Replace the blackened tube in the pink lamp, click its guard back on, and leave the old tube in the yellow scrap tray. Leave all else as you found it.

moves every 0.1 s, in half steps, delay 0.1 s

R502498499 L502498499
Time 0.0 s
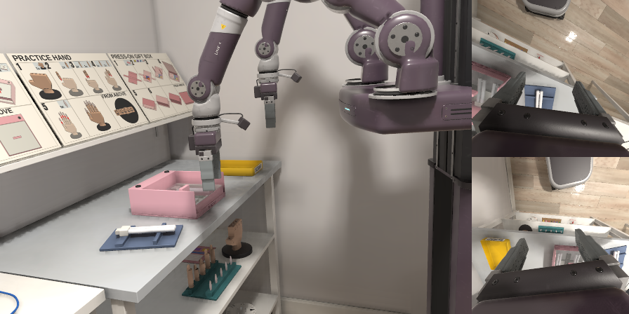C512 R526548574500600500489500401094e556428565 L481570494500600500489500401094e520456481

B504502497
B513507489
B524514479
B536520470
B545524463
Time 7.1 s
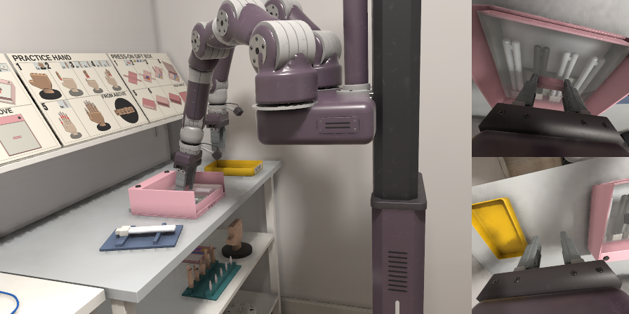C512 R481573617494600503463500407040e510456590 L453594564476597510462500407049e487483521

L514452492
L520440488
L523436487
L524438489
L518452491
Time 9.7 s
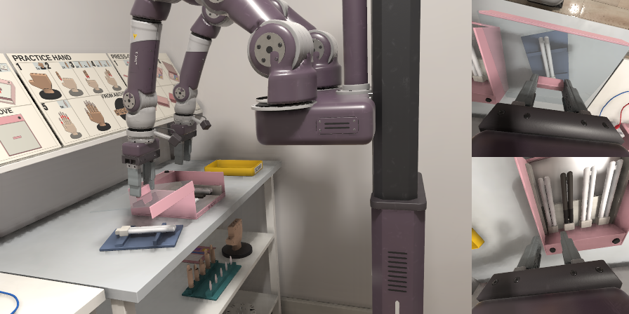C512 R450576584484599507462501407040e493460567 L435574498489599505462500407049e466452483

R469526465 L464498402498498499500
R482518480 L464498402497498497500
R492510488 L465498404496500495500
R498504494 L466498408496500495500
L470498417497500497500
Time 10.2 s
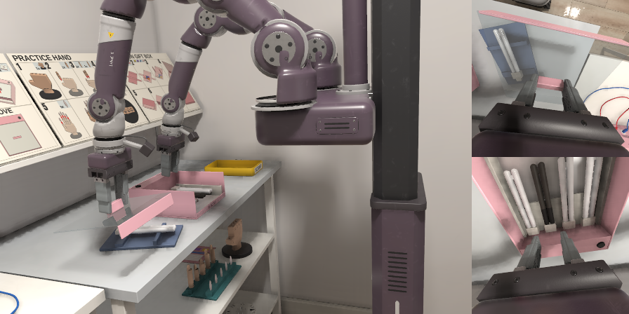C512 R441582575483598508462501407040e488467561 L425574471492600504463501407049e459453464

L474496430496500499500
L483496453496500499500
L490496472498500499500
L496496487
L499496498
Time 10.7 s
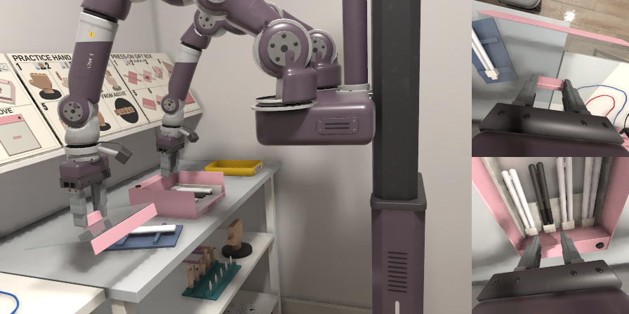C512 R441582575483598507462500407040e488467561 L419574454495600502463500407049e456455453

hold
hold
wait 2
R502500501 L503498503
R503500503
L503496503
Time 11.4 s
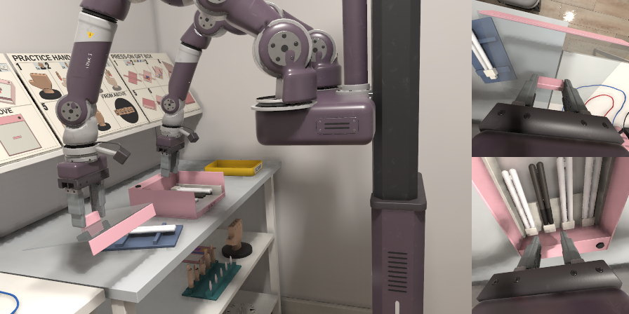C512 R441582575483598507462500407040e488467561 L418574454495600502463500407049e456455453

R502498501501500502500
hold
hold
R502512501
R501528502
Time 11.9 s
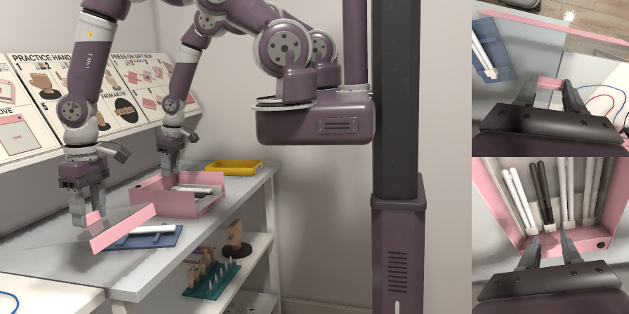C512 R441582575482598508462500407040e488467561 L418573454495600502463500407049e456455453

R497544503
R495556505498500501500
R497550505
R499538502
R501528502
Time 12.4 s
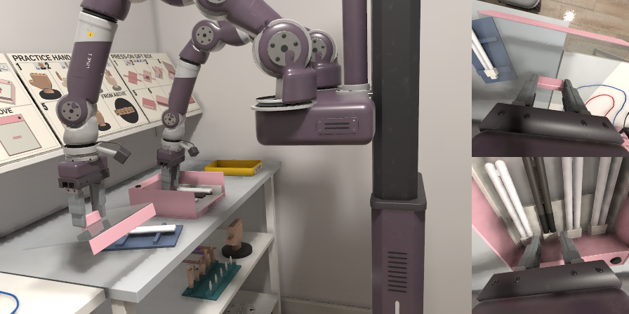C512 R440595576483598507462500407040e485478562 L418573454495600502463500407049e456455453

R501520502
R502510501
hold
R502498499
R502498499500500500460
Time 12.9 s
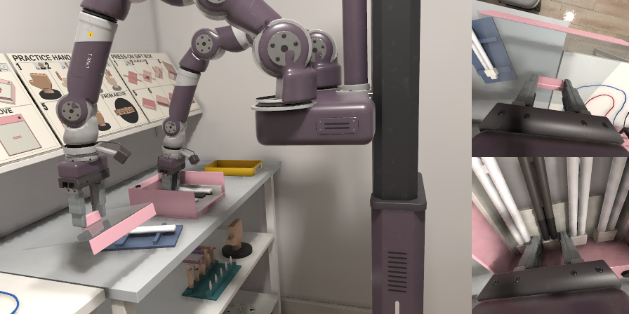C512 R440600576482598507462500407040e484483563 L418573454495600502463500407049e456455453

hold
hold
hold
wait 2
R512498497
R521498494
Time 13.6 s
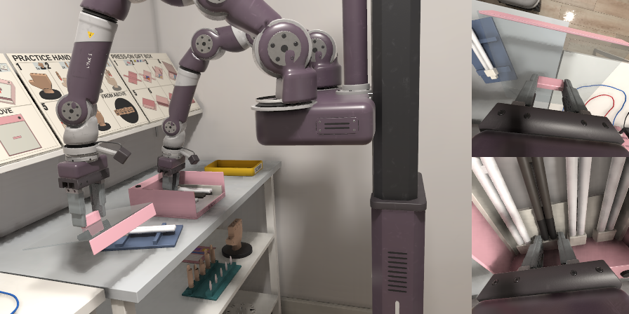C512 R440600576482598507462500407031e484483563 L418573454495600502463500407049e456455453

R528496490
R526494491
R523486492
R519474495
R515454496
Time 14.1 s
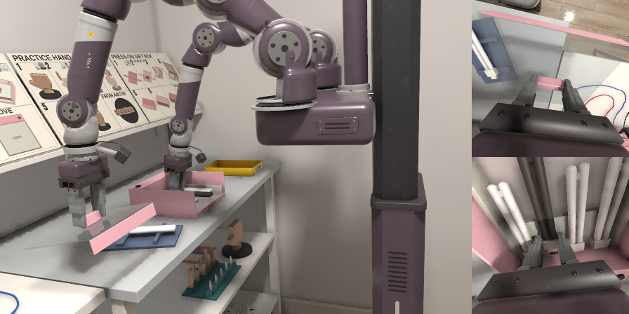C512 R446598574482598507462500407031e485479562 L418573454495600502463500407049e456455453

R513440496
R509434495
R508440498
R506456498
R504472499
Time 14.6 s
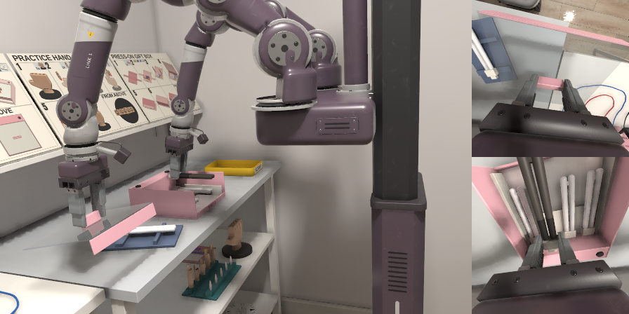C512 R448582573482598507462500407031e490465560 L418573454495600502463500407049e456455453

R502486499
hold
hold
R508498514
R516498533502500499500
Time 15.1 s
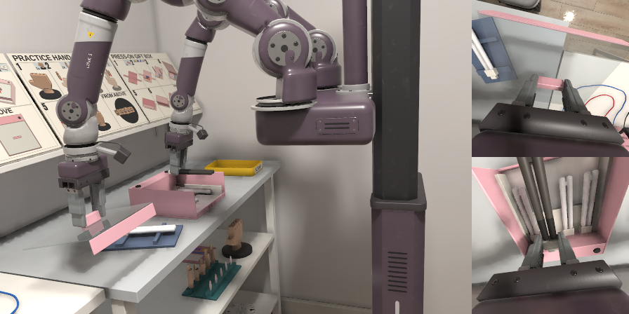C512 R449580573482598507462500407031e491462560 L418573454495600502463500407049e456455453

R521498554504500499500
R529498573504500499500
R533496588504500499500
R538496599506500498500
R539498603508500498500
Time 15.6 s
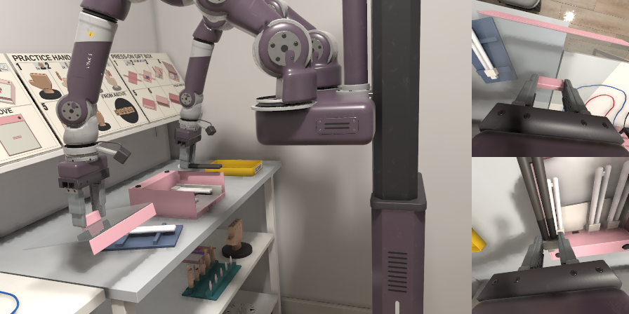C512 R455580592483598509463502407031e494462570 L418573454495600502463500407049e456455453

R540498605508500498500
R539498603505500496500
R539498603505500496500
R541498601508500498500
R540496599508500498500
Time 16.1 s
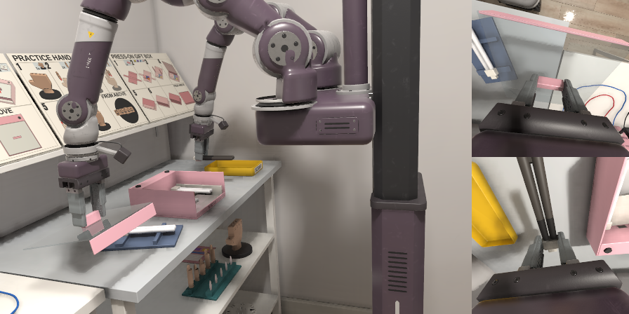C512 R465580620485598514463508407031e502465586 L418573454495600502463500407049e456455453

R540498599506502498500
R539502601506502498500
R540512599506500498500
R540522592506500498500
R533532580506500498500
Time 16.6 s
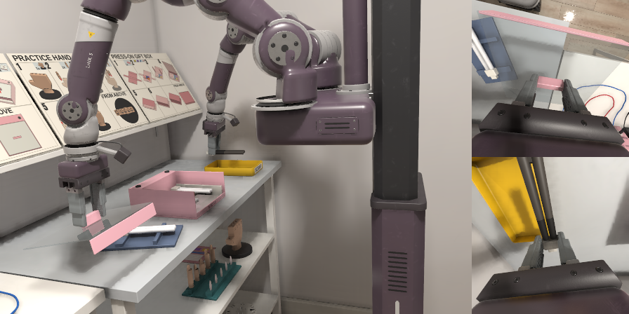C512 R476582647487598518463512408031e511472600 L418573454495600502463500407049e456455453

R525534568
R517530547
R511520526
R506510513
R504504505
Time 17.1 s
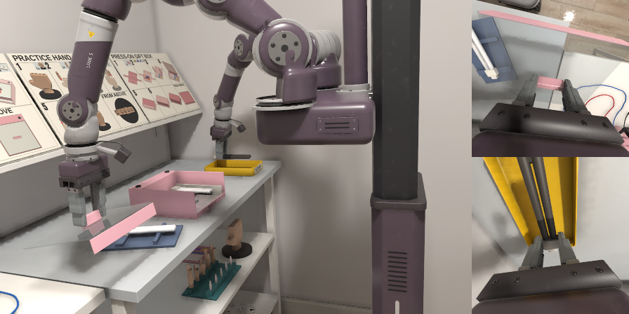C512 R481590661488597520463514408031e516486607 L418573455495600502463499407049e456455453

hold
hold
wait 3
R501498496
hold
hold
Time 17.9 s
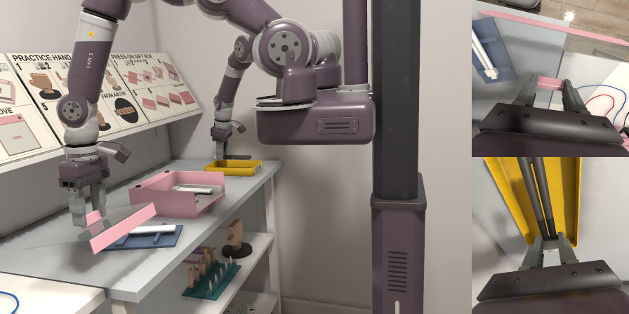C512 R481591662488597520463514408031e516487608 L418573455495600502463499407049e456455453

hold
R495510497499500498500
R491526496
R493540496501502498500
R495544497
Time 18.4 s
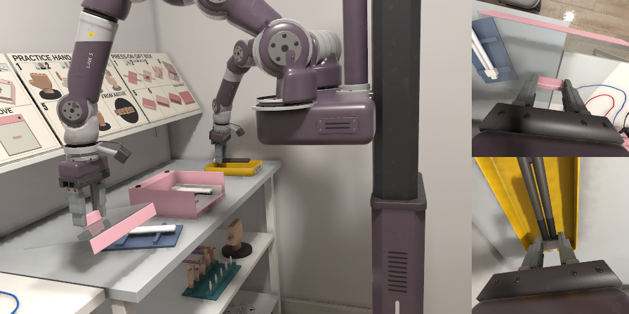C512 R480595661489597519463514408031e515490607 L418573454495600502463500407049e456455453

R499536498
R501522498500500500517
R501508498
hold
hold
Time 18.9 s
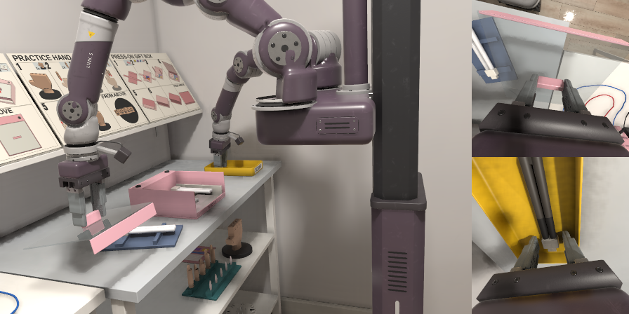C512 R479602661490598520462515408048e514499607 L418573455495600502463499407049e456455453

hold
hold
R503484495
R504468493501498502500
R501458487499494502500
R500454484496488501500
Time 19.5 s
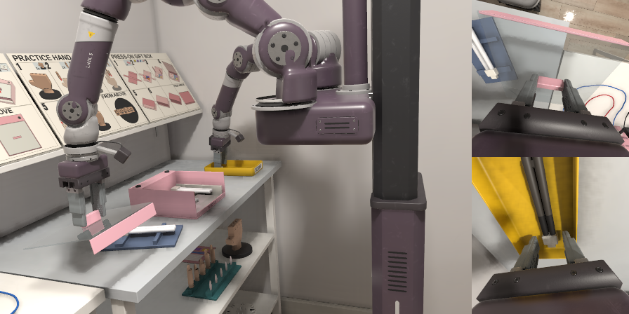C512 R479598660489597520464514408048e514495607 L418573455495600502463499407049e456455453

R495452481492482502500
R490450480488476503500
R488448472487472504500
R484446465487472504512
R480454450488474503500
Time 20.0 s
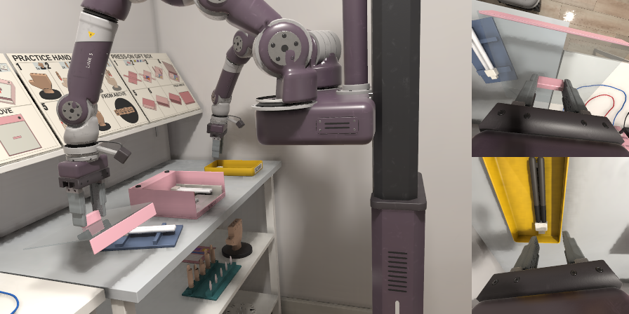C512 R477585654483598509483506402048e515483606 L418573455495600502463499407049e456455453

R477464432491480505500
R472478416495488504500
R467488405
R465494398
R465496398
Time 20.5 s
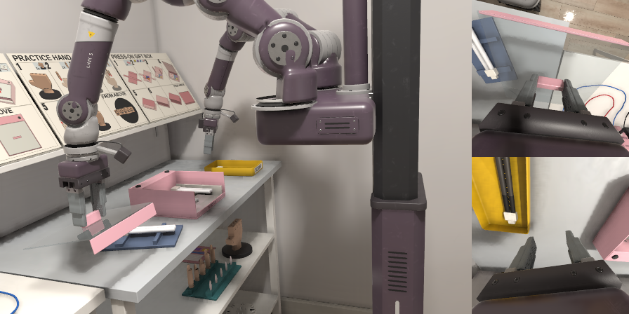C512 R469578633480598502495501400060e511470599 L418573454495600502463499407049e456455453

R465498398e460474453 Le502502499
R465500398
R466500400
R466500400
R468500401
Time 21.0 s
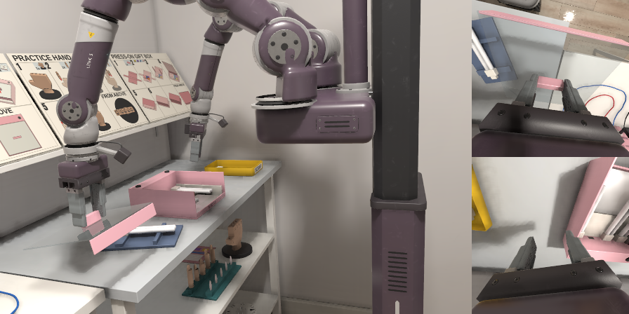C512 R459579605481598502495501400060e501463584 L418573454495600502463500407049e456456453

R468500401498498501500
R468500401
R468500399
R464498400
R464498402
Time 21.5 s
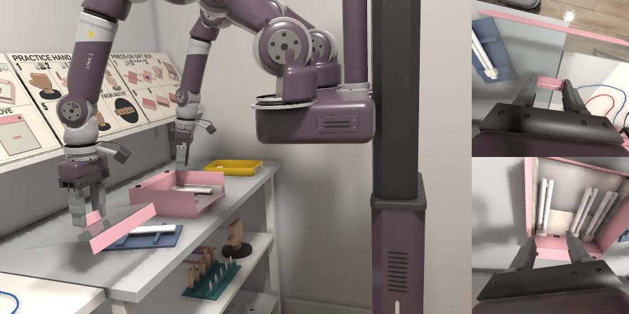C512 R450579577481598502496501400060e493461567 L418573454495600502463500407049e457455453

R464498402
R464498400
R466500400
R466498400
R466496401
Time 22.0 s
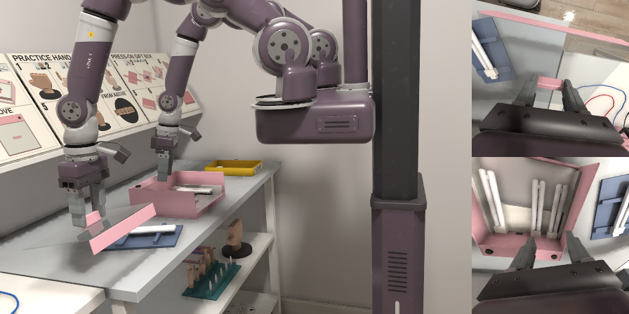C512 R440579550481598502496501400060e487462548 L418573454495600502463500407049e457455453

R468498401
R466498400
R466500401
R466506401
R465512406
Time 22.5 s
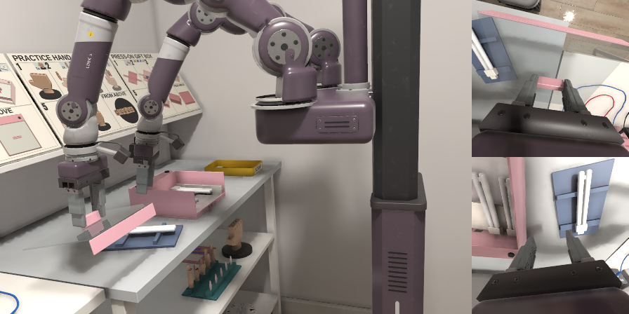C512 R431579522481598502496501400060e485467530 L418573454495600502463500407049e457455453

R471522419
R478530436
R486526456
R491518474
R494512487
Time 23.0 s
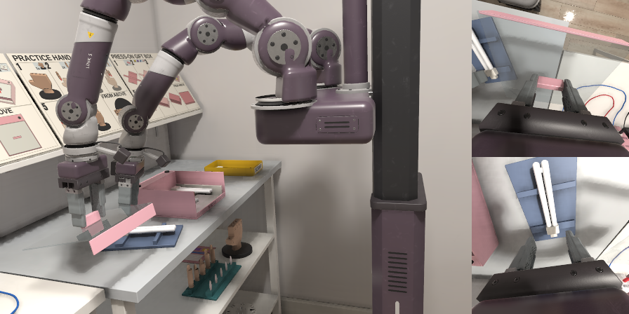C512 R424586504481598502496501400060e483480518 L418573454495600502463500407049e457455454

hold
hold
R502498501
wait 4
R503498503
hold
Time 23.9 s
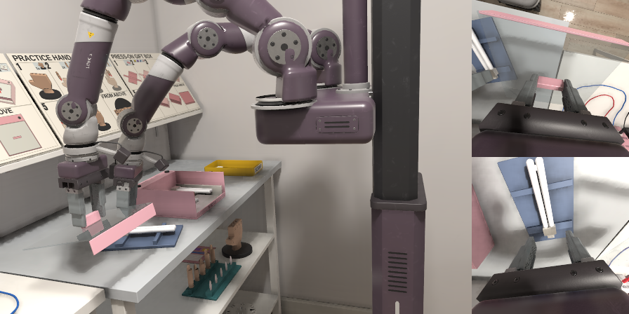C512 R423587503481598501496500400060e483483518 L418573454495600502463500407049e457455453

hold
hold
R502512501
R501530504500502500500
R497544505
R497550503
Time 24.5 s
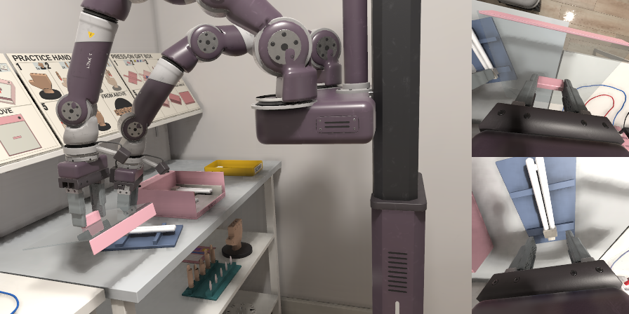C512 R423591503481598501495500400060e483486518 L418573454495600502463500407049e457455453

R501540502498500501500
R502526501
R502512501
hold
hold
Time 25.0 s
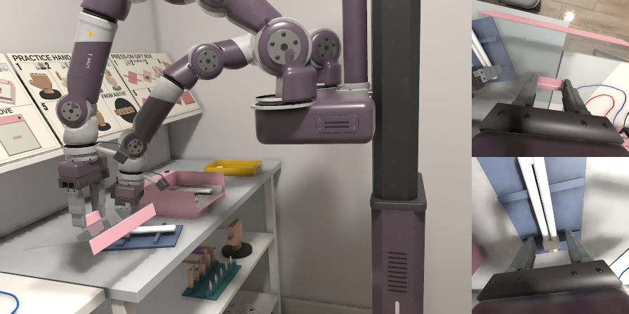C512 R422600504481598501495500400060e482496518 L418573454495600502463500407049e457455453

R502496501500500500460
R502496501500500500460
R502498501500500500460
R502498501500500500490
R502498501500500500490
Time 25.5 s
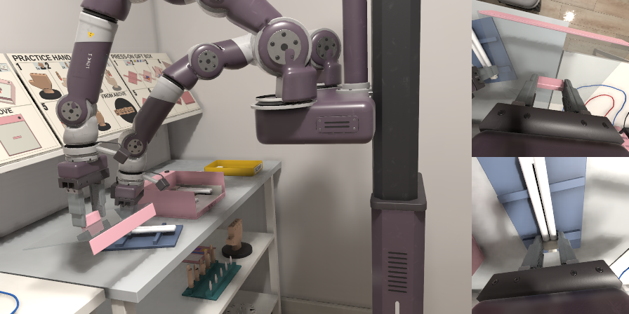C512 R422600504481598501495500400031e482496518 L418573454495600502463500407049e457455453

R502498501501500502490
hold
R504498501
hold
hold
hold
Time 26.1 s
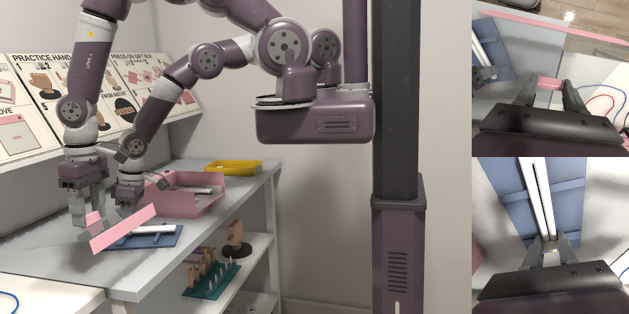C512 R423600504481598501495500400031e482496518 L418573454495600502463500407049e457455453

R502486501
R502470501
R506450507
R508434514
R509432518499500498500
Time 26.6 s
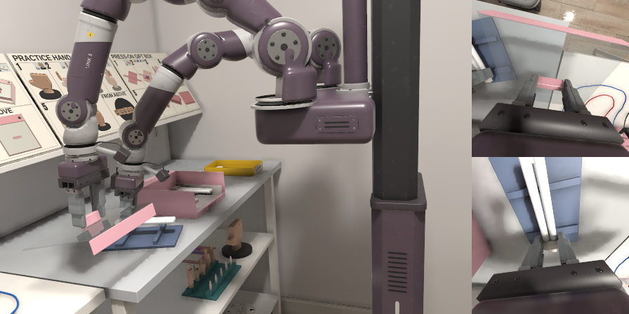C512 R423592505480598501495500400031e482489518 L418573454495600502463500407049e457455453

R510440520
R509454516
R507470510
R505486505
hold
